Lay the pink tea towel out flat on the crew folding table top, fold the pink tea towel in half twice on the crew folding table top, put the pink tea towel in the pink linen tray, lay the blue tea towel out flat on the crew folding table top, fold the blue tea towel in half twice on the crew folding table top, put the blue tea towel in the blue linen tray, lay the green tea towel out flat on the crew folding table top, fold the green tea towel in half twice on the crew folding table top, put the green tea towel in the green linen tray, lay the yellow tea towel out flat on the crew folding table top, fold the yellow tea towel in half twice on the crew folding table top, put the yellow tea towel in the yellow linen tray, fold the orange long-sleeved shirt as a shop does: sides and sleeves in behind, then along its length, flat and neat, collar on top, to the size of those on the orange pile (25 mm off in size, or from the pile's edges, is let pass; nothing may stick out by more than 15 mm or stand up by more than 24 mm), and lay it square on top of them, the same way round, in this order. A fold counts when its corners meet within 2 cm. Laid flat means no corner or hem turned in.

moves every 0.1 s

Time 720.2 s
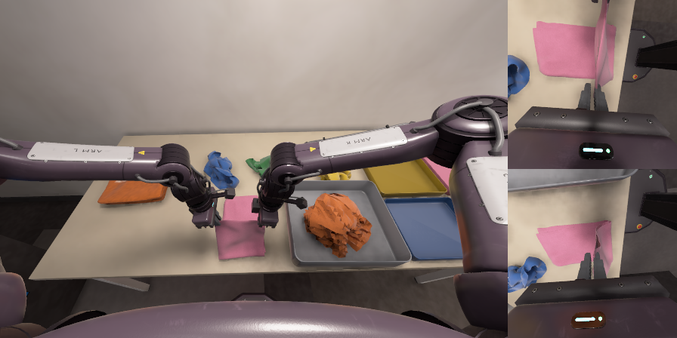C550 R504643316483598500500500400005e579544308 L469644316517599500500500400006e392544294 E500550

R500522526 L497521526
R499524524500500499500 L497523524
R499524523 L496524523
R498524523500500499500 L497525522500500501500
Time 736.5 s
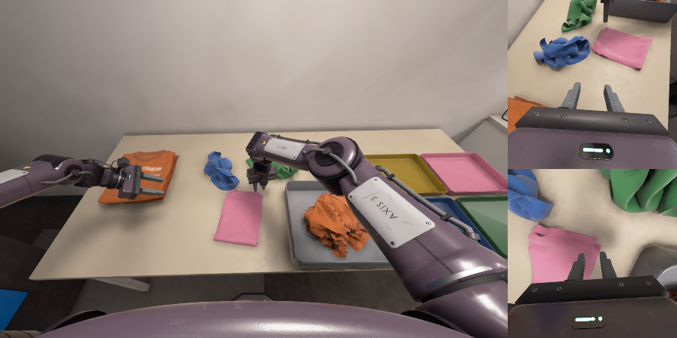C550 R505671367494600498596506527028e539566309 L413640350565571528526514404044e370553261 E500550

R500504497502483497500e501502500 L488487502500498483500
R499505496501483497500e502503501 L488488501499498483500
R498504496501483498500e504502501 L488487501499498483500
R499505496501484498500e504503500 L490488501500498484500
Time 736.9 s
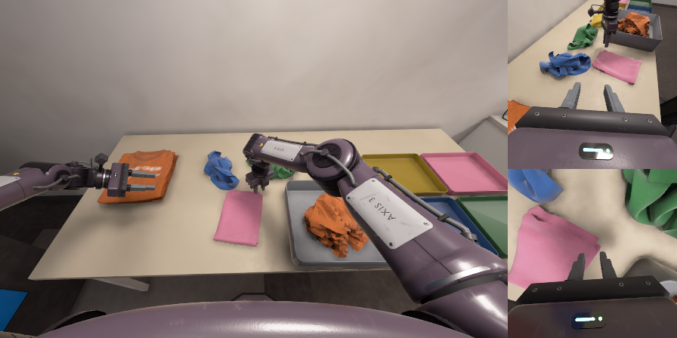C550 R505673365499600499584502554028e538566309 L407633351581550529532504405044e370555261 E500550

R500508498501488498500e502505498 L492491501500498488500
R500512498501493499500e499509497 L494495500500499493500
R499514499e497513495
R499514499500499500500
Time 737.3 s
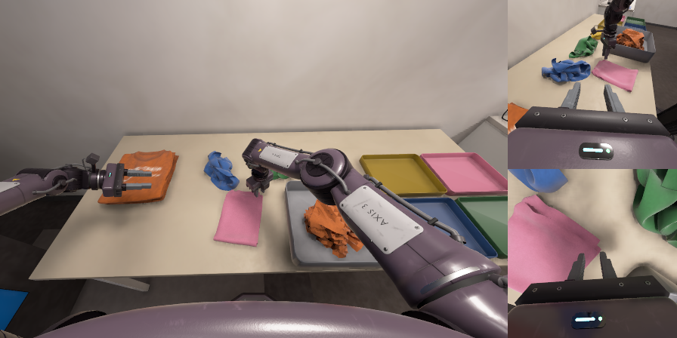C550 R505678365500600500579500562028e535571307 L406631351585543530533501406044e370558261 E500550

R499512499 L499502500500500499500
R499507500
hold
hold
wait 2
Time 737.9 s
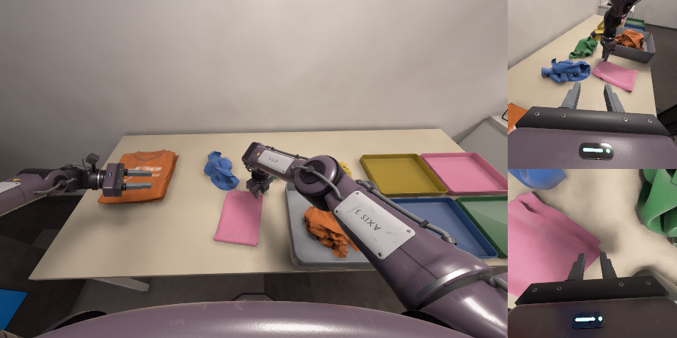C550 R505680365500600500579500562028e532574305 L406631351585542530533501406044e370558261 E500550

R499501500
R499502501 L498502501
hold
hold
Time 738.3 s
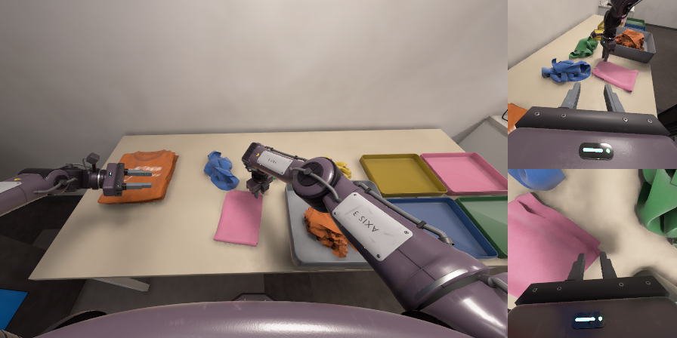C550 R505681365500600500579500562028e532575305 L406631351585542530533501406044e371558261 E500550

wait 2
R499502499
R499504498
R500506498
R500507498
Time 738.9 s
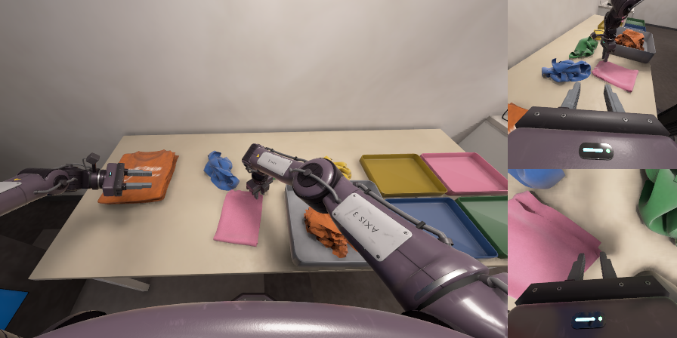C550 R505682365500600500579500562028e531575304 L405631351585542530533501406044e371558262 E500550

R500507497
R499505498
hold
R499501500
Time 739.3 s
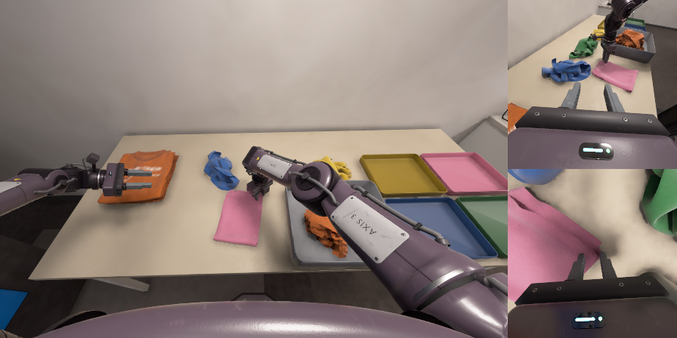C550 R505684364500600500579500562028e531577304 L405631351585542530533501406044e370558262 E500550

hold
hold
R499501499500500500496
hold
hold
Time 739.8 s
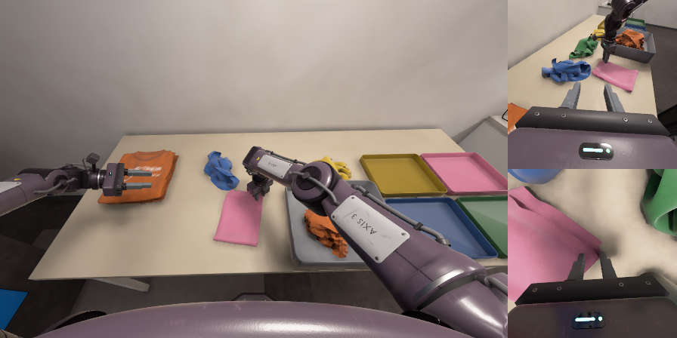C550 R505684364500600500579500562028e531577304 L405631351585542530533501406044e371558262 E500550

R499501500500500500506
hold
hold
hold
hold
hold
hold
hold
R499500500
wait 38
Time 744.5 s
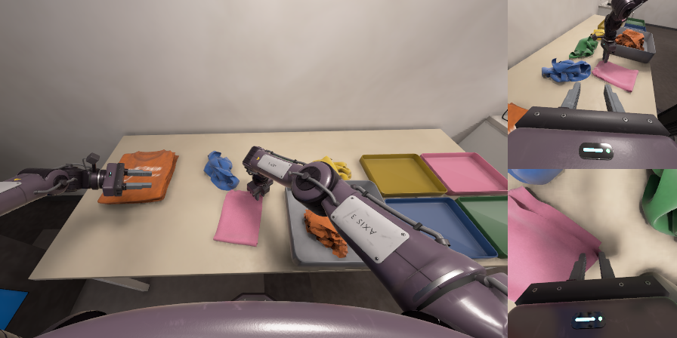C550 R505684364500600500579501562024e531577304 L405631351585542530533501406044e371558262 E500550

R499501499501500499494
R498501499
R497501499500500500490
R497501498
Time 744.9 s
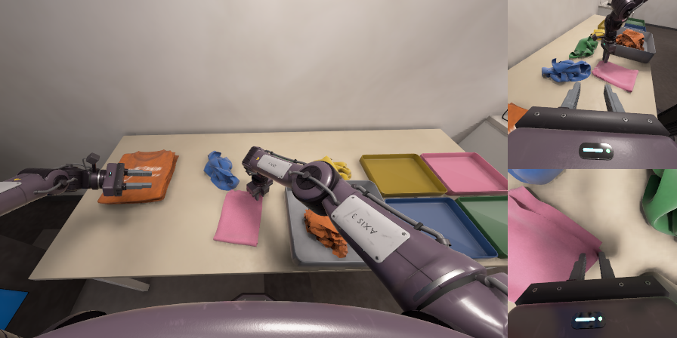C550 R505684364500600500579500562024e531577304 L405631351585542530533501406044e370558262 E500550

R498501498500500500490
R498501499500500500496
R498501499500500500493
hold
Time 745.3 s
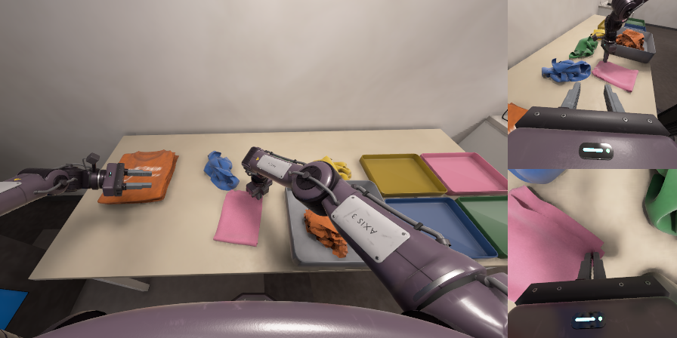C550 R505684363500600500578500562004e531577304 L405631351585542530533501406044e370558262 E500550

R498500499500500500495
R497500498
hold
R498501499
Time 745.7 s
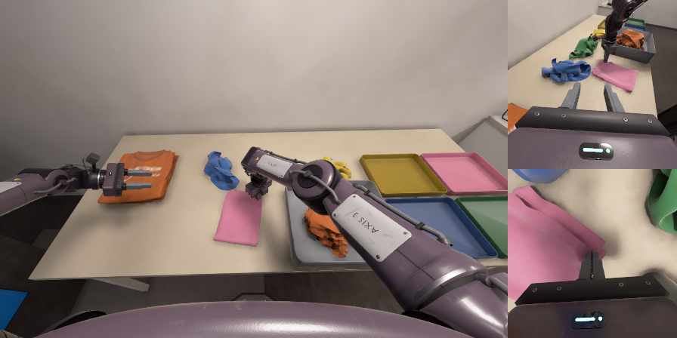C550 R504684363500600500578500562002e532576304 L405631351585542530533501406044e371558262 E500550

hold
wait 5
R499498499
R498495498500501500500
R498489496500502500500
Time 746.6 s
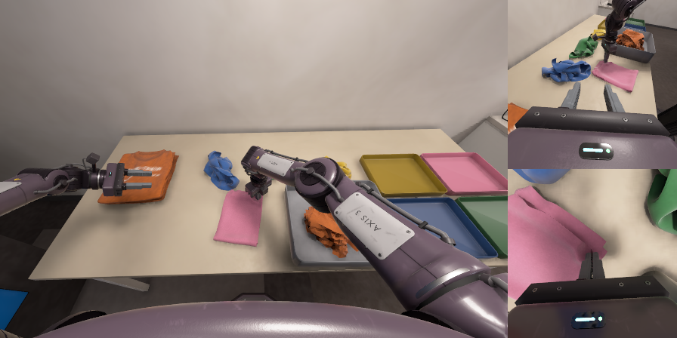C550 R504683362500600500579500562002e533575305 L405631351585542530533501406044e371558262 E500550

R498484494
R499479493500502500500
R499476492
R499474492500502500500
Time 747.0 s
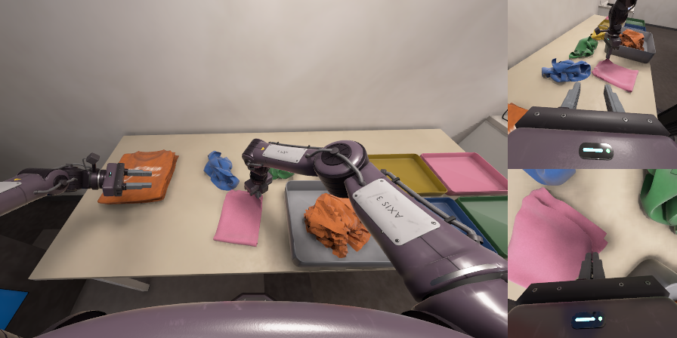C550 R503674360500600500580500559002e542566310 L405631351585542530533501406044e370558261 E500550

R498473490499503501500
R497470487499504503500
R497466484499505504500
R497462481499506505500
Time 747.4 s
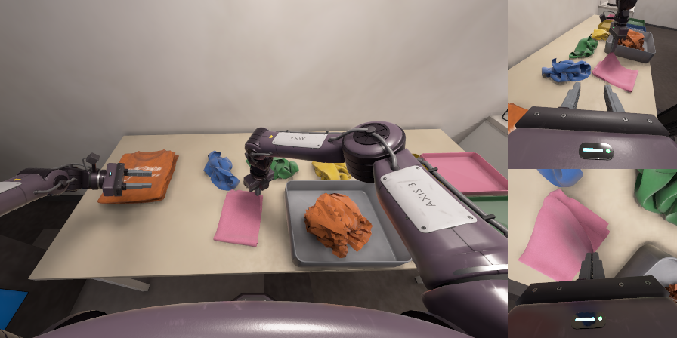C550 R503662355497600500583503555002e554557312 L405631351585542530533501406044e371558261 E500550

R497459478499507506500
R497459478499507506500
R496460479498507507500
R495461479498506507500
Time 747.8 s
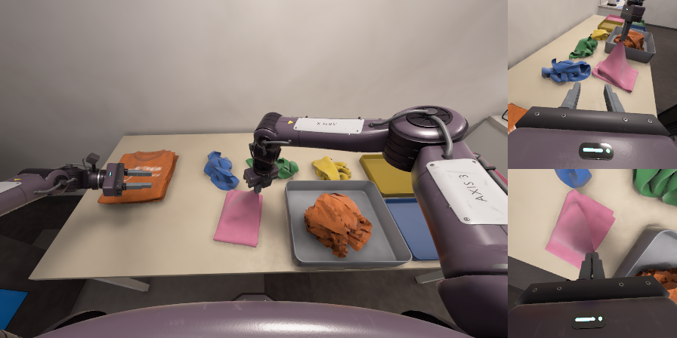C550 R502642346486599500588513545002e569549311 L405631351585542530533501406044e370558262 E500550

R496461479498506507500
R496459480498507507500 L500501500
R496458483498507507500 L502501499
R496458489498506508500 L506501498
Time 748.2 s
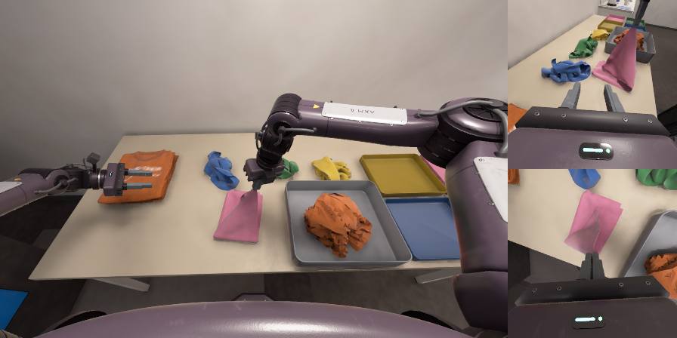C550 R500623338475597500590523536001e581544307 L406631351585542530533501406044e370558262 E500550

R498457496497506509500 L509501498
R498456504497506509500 L512500498
R498457509497506510500e520488488 L514500498
R499457511497505510500 L514500497
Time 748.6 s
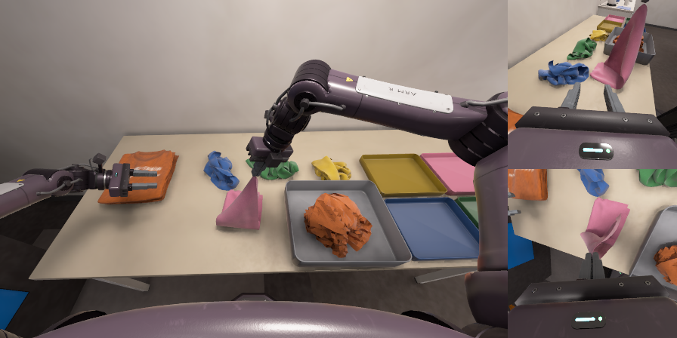C550 R500604339462592500589537527001e588539303 L412631351585542530533501406044e370558260 E500550

R500457511497505510500 L515499497
R499457509497505510500 L515499497
R499456507497506511500 L514498497
R499455507497506511500 L515499497
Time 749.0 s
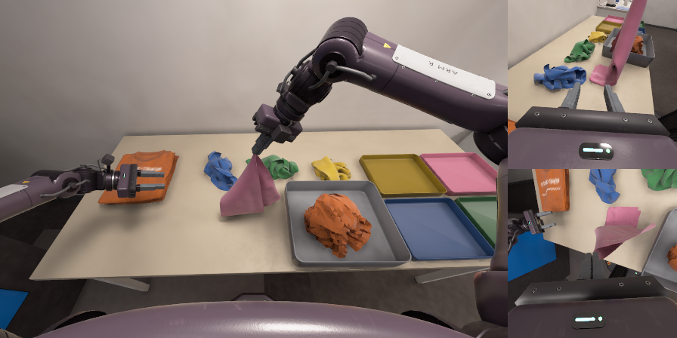C550 R500585343447585499584552517001e593536300 L418630350585542530533501406044e369558258 E500550

R499455508497505510500 L516499498
R498456509497504510500 L515499498
R497460509498503509500 L513500498
R498462509499502509500 L513501499
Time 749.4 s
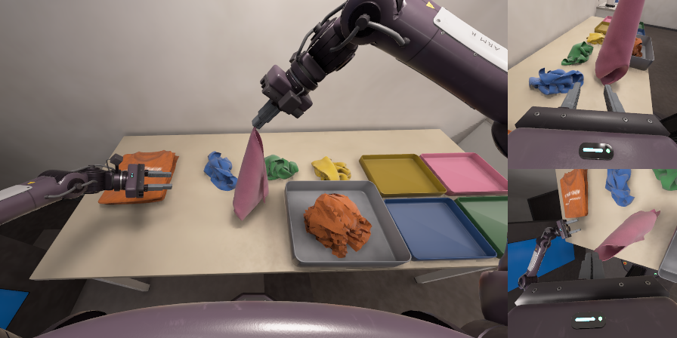C550 R500568347436577500577563510001e594534298 L425629349585542530533501406044e369558258 E500550

R499463509499501509500 L513501499
R499462508500501509500 L512500499
R498461507500500509500 L512500499
R497460508500500509500e500489495 L512501499
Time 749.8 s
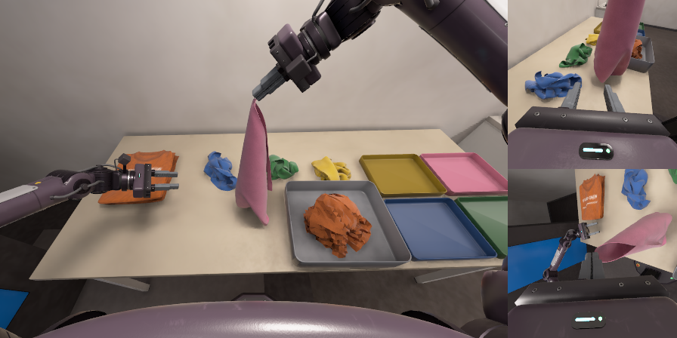C550 R500549352426567500566574509001e594530297 L431629349585542530533501406044e369558258 E500550

R497461508500500509500 L511501499
R498462507500500508500 L511501499
R498464506500500508500 L511501500
R498468505500500508500 L511502499
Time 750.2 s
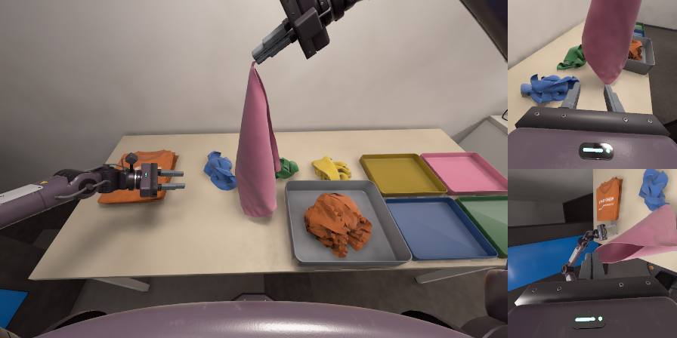C550 R500533355419558500558581508001e591525297 L436628349585542530533501406044e369558259 E500550

R498472505501500507500 L509501500
R498480503501500505500 L506501500
R498489501 L502501499
R497496499500500501500 L500501499
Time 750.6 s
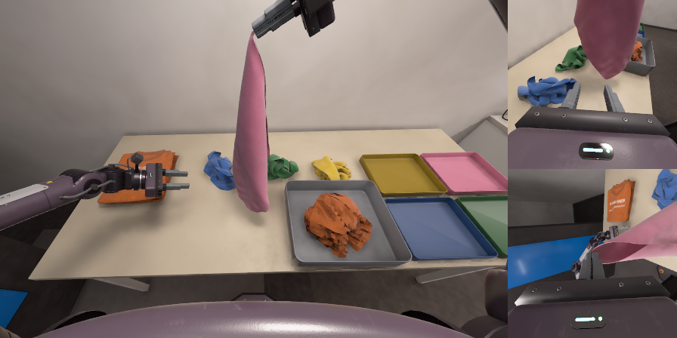C550 R500521358414550500550586509001e589522297 L440629349585542530533501406044e369559259 E500550

hold
hold
R499501499
hold
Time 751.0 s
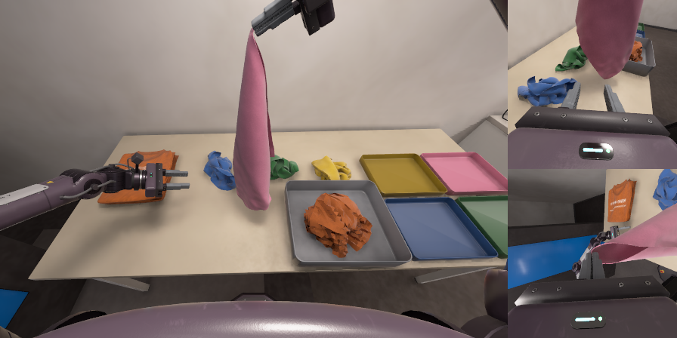C550 R500521358413550500550586509001e589522297 L440629349585542530533501406044e369559259 E500550

hold
hold
hold
hold
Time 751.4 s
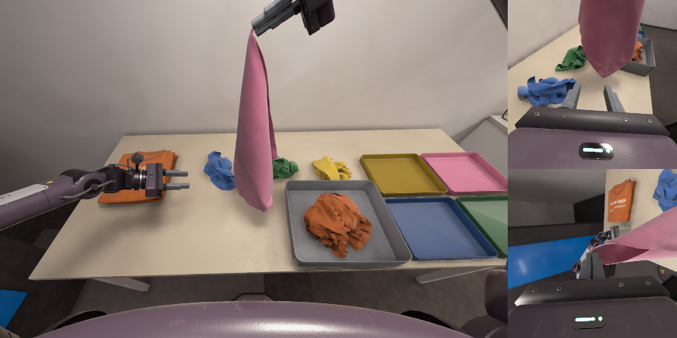C550 R500521358413550500550586509001e589522297 L440629349585542530533501406044e369559259 E500550

hold
hold
hold
hold
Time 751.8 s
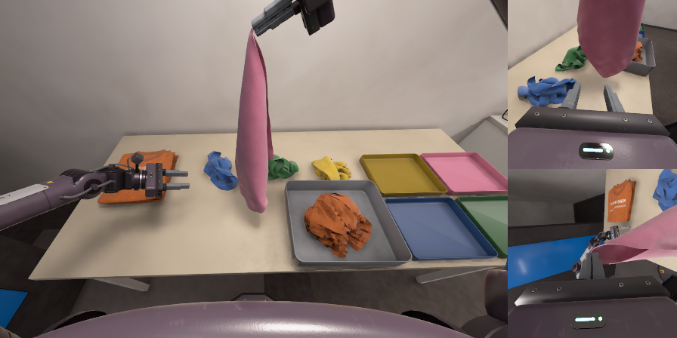C550 R500521358413550500550586509001e589522297 L440629349585542530533501406044e369559259 E500550

hold
hold
hold
hold
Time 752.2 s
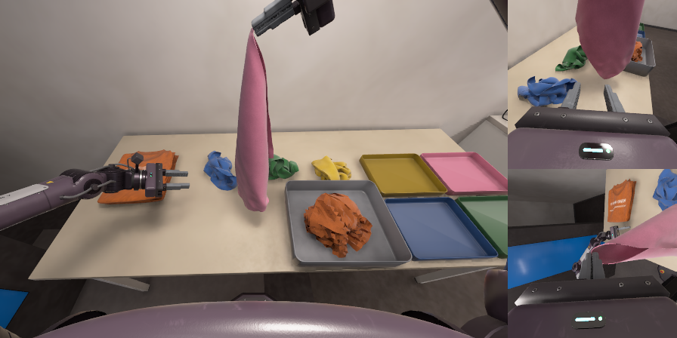C550 R500521358413550500550586509001e589522297 L440629349585542530533501406044e369559259 E500550

hold
hold
hold
hold
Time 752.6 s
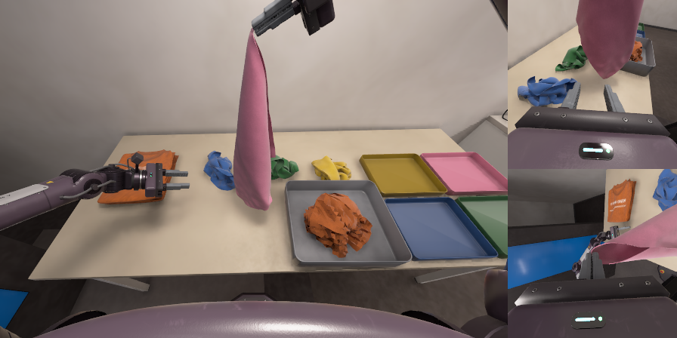C550 R500521358413550500550586509001e589522297 L440629349585542530533501406044e369559259 E500550

hold
hold
hold
hold
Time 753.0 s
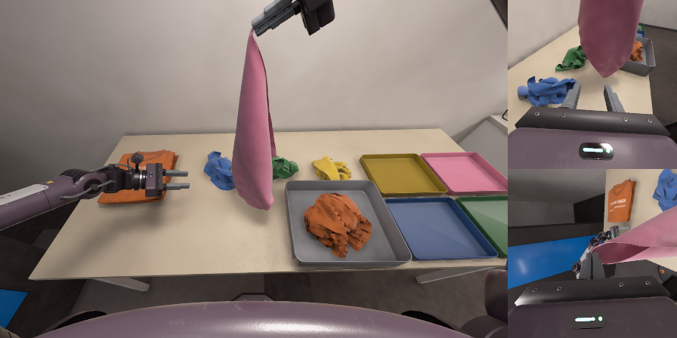C550 R500521358413550500550586509001e589522297 L440629349585542530533501406044e369559259 E500550

hold
hold
hold
hold
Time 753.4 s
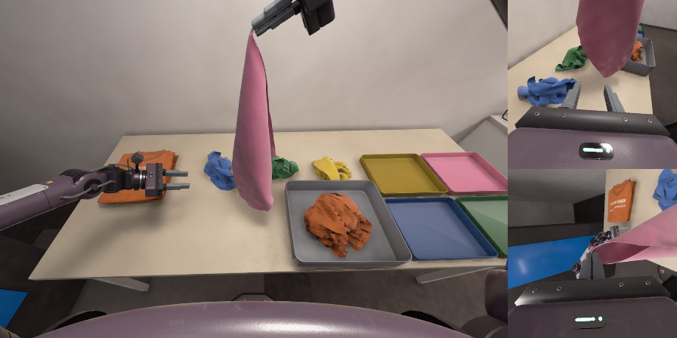C550 R500521358413550500550586509001e589522297 L440629349585542530533501406044e369559259 E500550

hold
hold
hold
hold
hold
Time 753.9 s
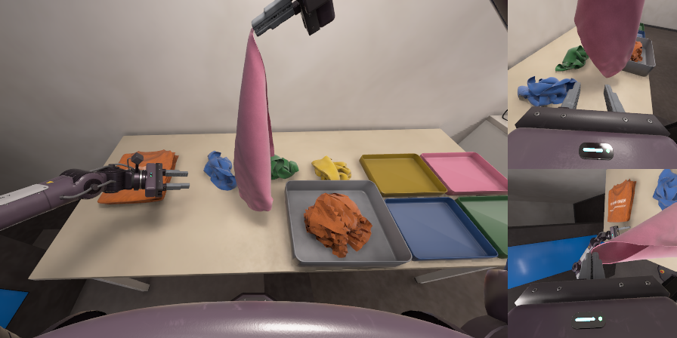C550 R500521358413550500550586509001e589522297 L440629349585542530533501406044e369559259 E500550

hold
hold
hold
hold
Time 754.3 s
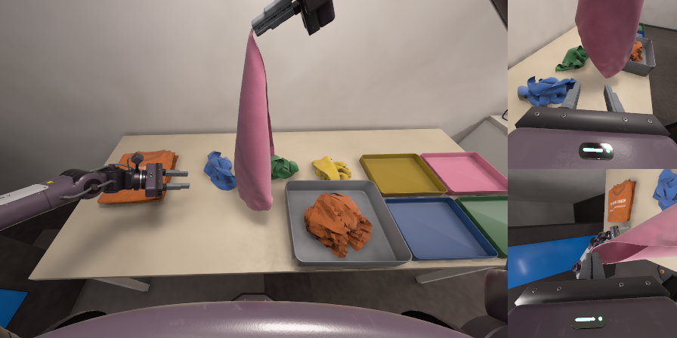C550 R500521358413550500550586509001e589522297 L440629349585542530533501406044e369559259 E500550

hold
hold
hold
hold
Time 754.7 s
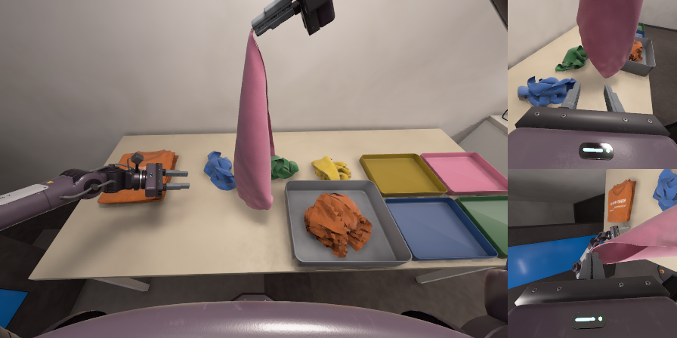C550 R500521358413550500550586509001e589522297 L440629349585542530533501406044e369559259 E500550

hold
hold
hold
hold
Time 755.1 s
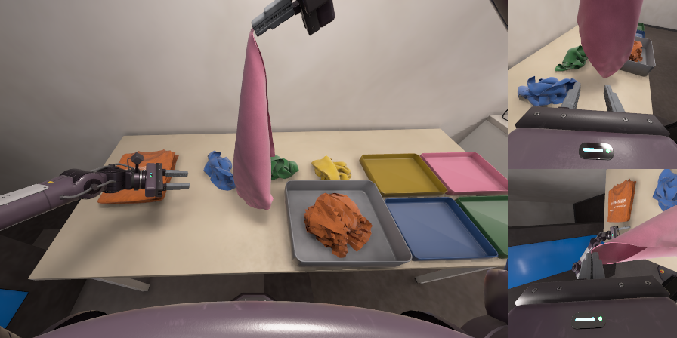C550 R500521358413550500550586509001e589522297 L440629349585542530533501406044e369559259 E500550

hold
hold
hold
hold
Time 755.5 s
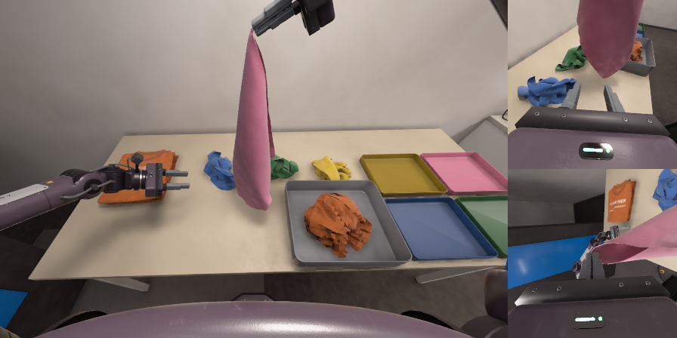C550 R500521358413550500550586509001e589522297 L440629349585542530533501406044e369559259 E500550

hold
hold
hold
hold
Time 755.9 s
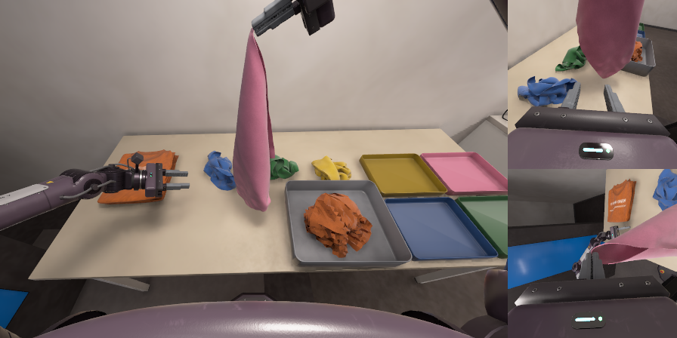C550 R500521358413550500550586509001e589522297 L440629349585542530533501406044e369559259 E500550

hold
hold
hold
R499500498499502500500
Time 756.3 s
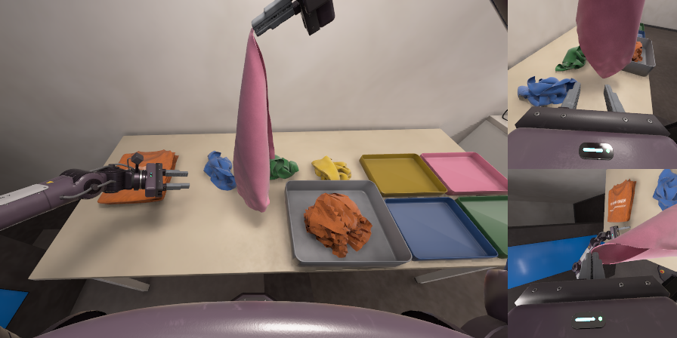C550 R500521358413550500550586509001e589522297 L440629349585542530533501406044e369559259 E500550

R499500498498504499500
R498500498497508498500
R498500499495511498500
R498500499494513498500
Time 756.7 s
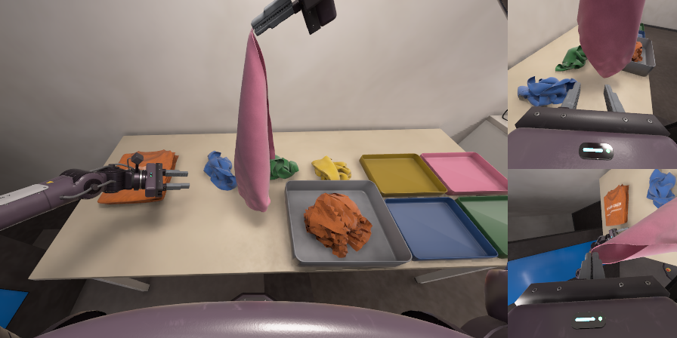C550 R500521358415552507552585499001e590523297 L440629349585542530533501406044e369559259 E500550

R498499499494513497500
R498500499494513497500
R497500500494514497500e508495493
R498501500494514497500e508492490
